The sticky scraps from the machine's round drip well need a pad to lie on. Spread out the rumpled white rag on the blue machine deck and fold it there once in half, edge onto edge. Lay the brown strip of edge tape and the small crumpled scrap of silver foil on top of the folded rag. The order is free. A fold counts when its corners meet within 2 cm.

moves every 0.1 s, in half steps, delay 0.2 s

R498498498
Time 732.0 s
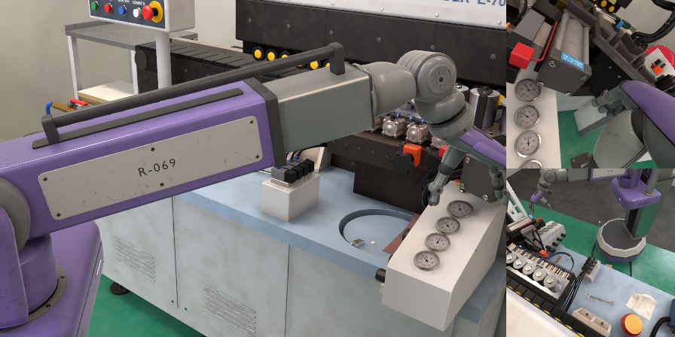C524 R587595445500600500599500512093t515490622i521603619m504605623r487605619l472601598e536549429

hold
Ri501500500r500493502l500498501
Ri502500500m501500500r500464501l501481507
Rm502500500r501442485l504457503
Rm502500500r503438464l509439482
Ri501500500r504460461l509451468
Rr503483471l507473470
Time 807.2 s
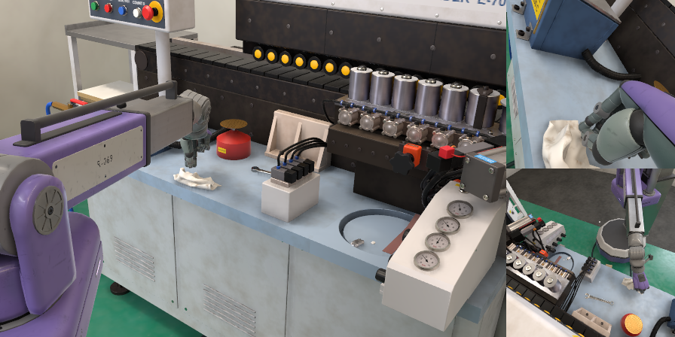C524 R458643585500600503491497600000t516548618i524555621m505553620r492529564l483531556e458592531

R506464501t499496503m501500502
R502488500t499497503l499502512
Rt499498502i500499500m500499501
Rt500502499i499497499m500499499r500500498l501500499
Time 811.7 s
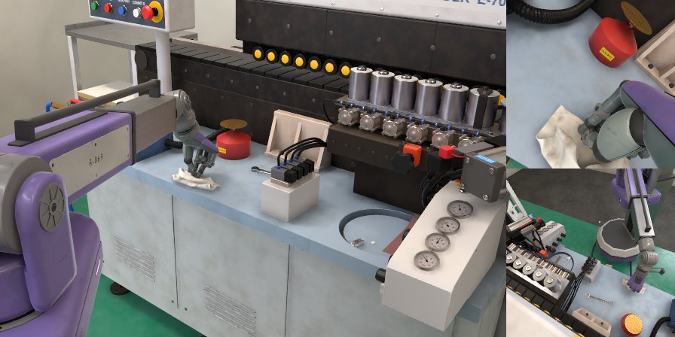C524 R461652582490599489563515577000t515547620i524550620m506548621r492528564l483531557e448594539

R504494502t500494502i501503501l500500507
R504496502504500496500t500492501i501506502m500508501
R504496502504500498500t500497500i500501500m500503500r500501502l500501502
R504498502504500498500t500496500i500504501m500504500r500501501l500501505
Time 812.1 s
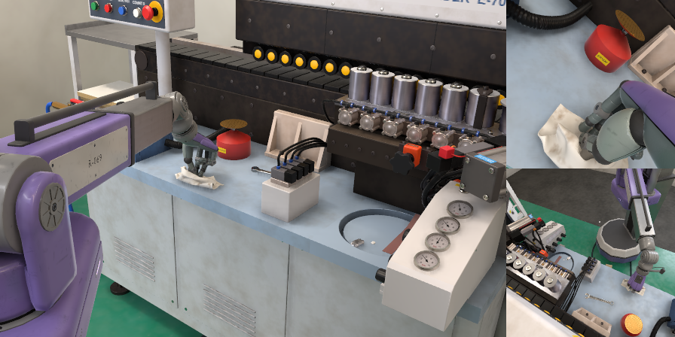C524 R462651583495600494563508577000t515543622i523554621m506553622r491530575l483531566e446594537

R504498502t500498500i500501500m500501500
R504498502502500498500t500495500i500505501m500504500l500501502
R504498502t500498500i500502500m500502500l500501501
R504498502502500498500t500495500i500505501m500505500
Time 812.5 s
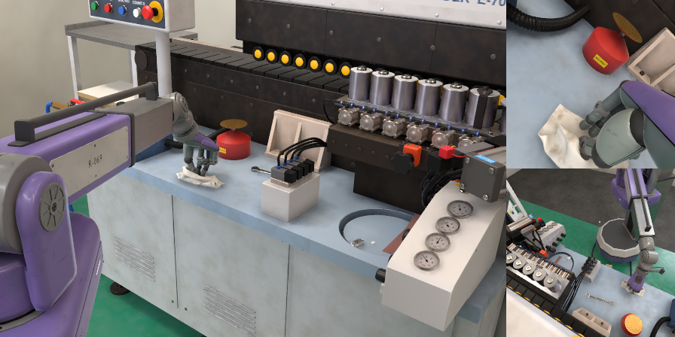C524 R463651584496600496563506577006t515537622i524558622m506558623r491531579l482532570e446595537

R504498502t500497500i500502500m500502500
R504498502502500498500t500494500i500505501m500505500l500500501
R504498502t500498500i500502500m500502500
R504498504t500496500i500504500m500505500
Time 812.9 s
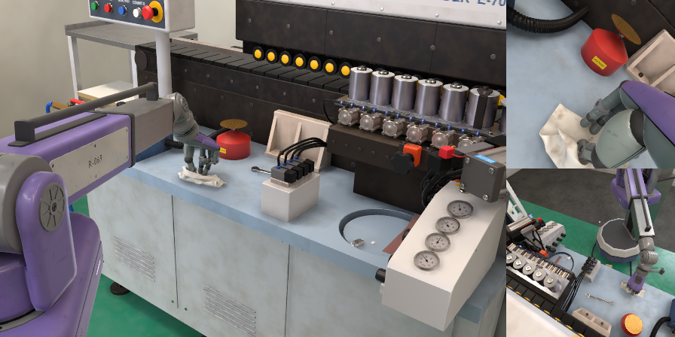C524 R464651585497600497563504577014t515533622i524562623m506562623r491531579l482533570e447595537

R504498504t500499500i500501500m500501500
R504496502t500496500i500504500m500504500
R504496502502500498500t500498500i500502500m500501500
R504498502t500495500i500505500m500505500
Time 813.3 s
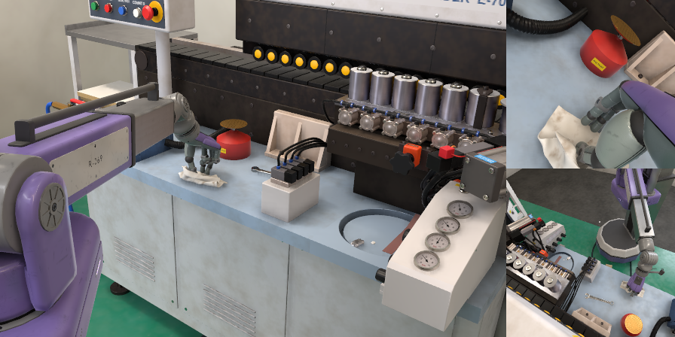C524 R464651586497600498563504577021t515530622i524566623m506566623r491531579l482532570e447595538

R504500502t500498500i500501500m500501500
R504498502t500495500i500504500m500504500
R504498504t501498500i500501500m500501500
R504498504t501495500i500505500m500505500
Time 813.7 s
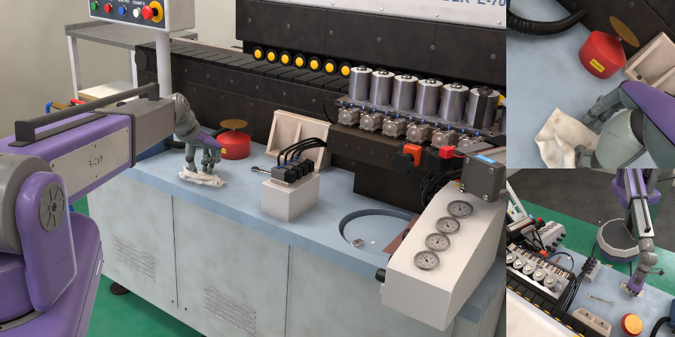C524 R465651586498600498563503577029t514526622i524569623m506570623r491531579l482532570e447595539

R504498502t500499500i500502500m500502500
R504498502t500496500i500505500m500505500
R504498502t500498500i500501500m500501500
R504498502502500498500t500495500i500504500m500504500
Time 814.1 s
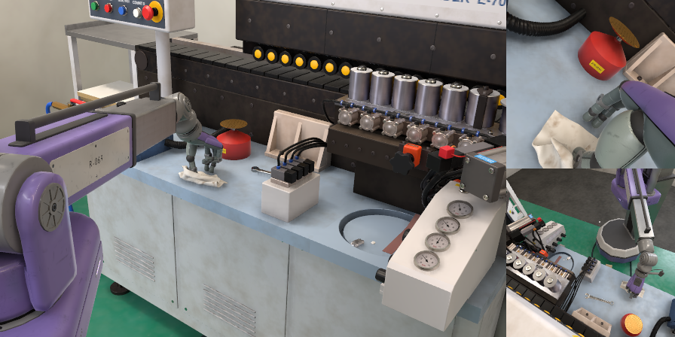C524 R466651587498600498563503577036t515522622i524573623m506573623r491531579l482532570e448595539

R504498502t500498500i500501500m500501500
R504500502t500495500i500504500m500504500
R504500504t500499500i500501500m500501500
R504498502t500496500i500505500m500504500
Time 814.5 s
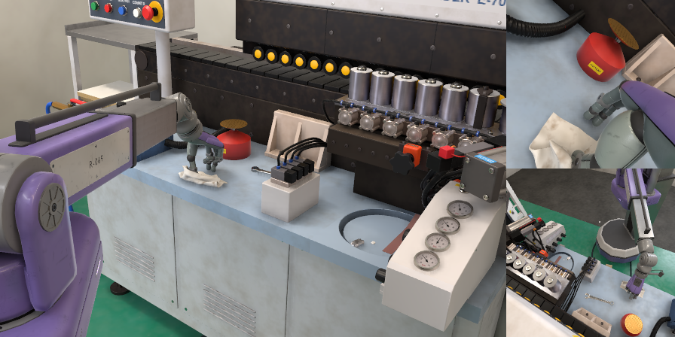C524 R466651588499600499563501577043t515519622i524576623m506577623r491531579l482532570e448596540

R504498502t500493500i500507500m500507500
Rt500490500i500510500m500510500
R502498500t500489500i500510500m500511500
Rt500489500i500511499m500511500
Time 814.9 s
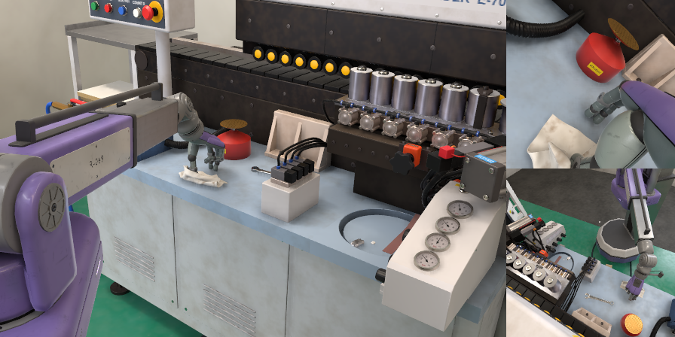C524 R467651589499600499563501577055t515513622i524583623m506582623r491531579l482532570e449596541

Rt500488500i500510498m500511500
Rt500489500i500510498m500511500
hold
hold
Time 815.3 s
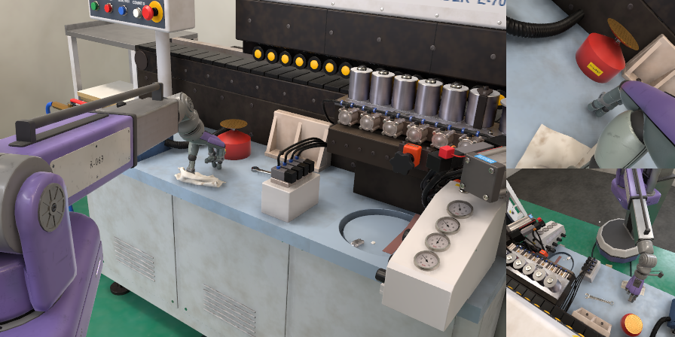C524 R467651589499600499563501577082t515499622i524596621m506596623r491531579l482532570e449596541

Rm500501500
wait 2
R500494498502502498500t500502500i500498501m500498500
R498488498504502496500t500505500i500495501m500495500
R496488496t500509500i500492502m500491500
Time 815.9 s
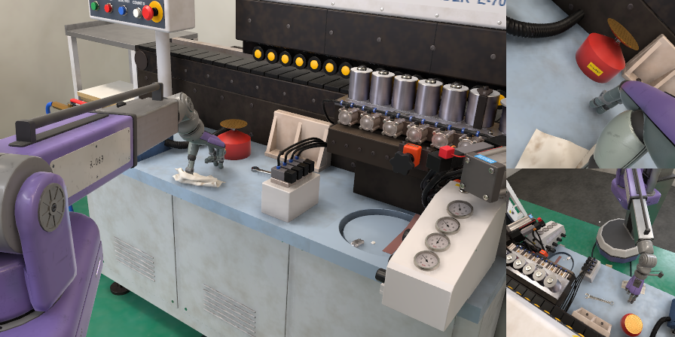C524 R467651589499600499563501577092t515494622i524601620m506602623r491531579l482532570e449596541

R495494493502498496500t500511500i500490502m500489500
R493498491t500511500m500489500
R493498491t500510500i500492501m500490500
R493498493502498500500t500508500i500492501m500495500
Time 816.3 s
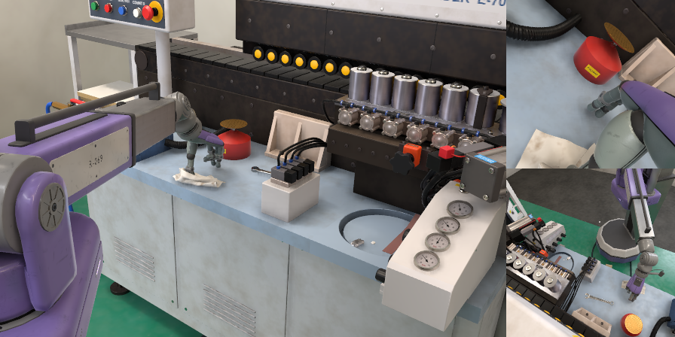C524 R467649588501600501563498577072t515504622i524591622m506591623r491531579l482532570e447595539

R493498493t500506500i500493500m500495500
R493498491500496500500t500505500m500495500
R495498491t500505500i500498500m500495500
R495498493500496500500t500504500i500496500m500495500
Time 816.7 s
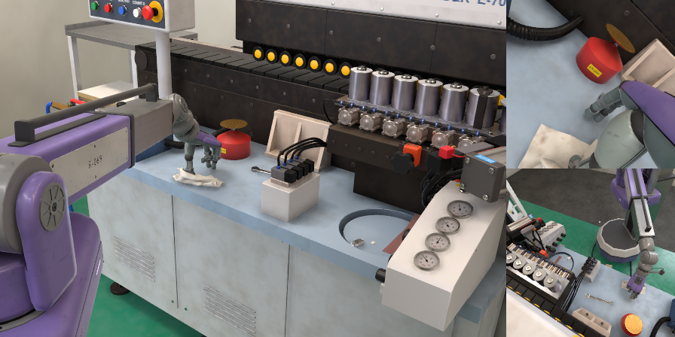C524 R465649587501600502563497578056t515513622i524583623m506584623r491531579l482532570e446596537

R493498493t500501500i500495500m500495500
R493498491500496500500i500496500m500495500
R493498491500496500500t500502500i500495500m500495500
R495498493500496500500t500502500i500495500m500495500
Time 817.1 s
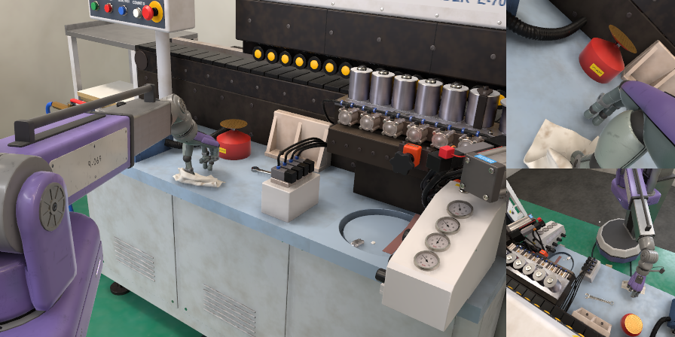C524 R464649586502600502561497579045t515517622i524578623m506577623r491531579l482532570e445596536

R495498493502496500500t500504500i500495500m500495500
R495498491502494500500t500504500i500495500m500496500
R493498491502494500500t500506500i500495500m500496500
R493498491500494500500i500495500m500496500
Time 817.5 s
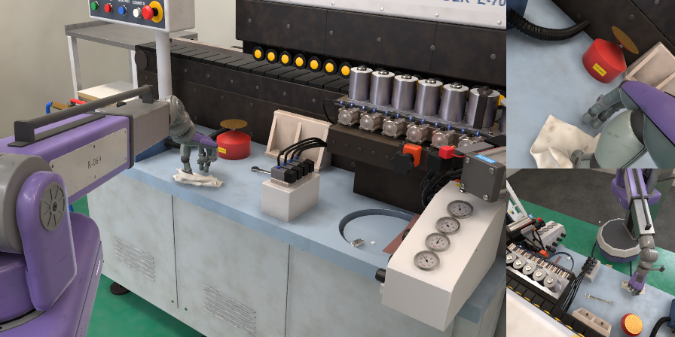C524 R463649585502600503558497581037t515520622i524572623m506571623r491531579l482532570e445596534

R493498493500492500500t500505500i500495500m500495500
R495498493500492500500t500505500i500495500m500496500
R495498491502490498500t500505500i500495500m500496500
R495498491502488498500t500505500m500496500
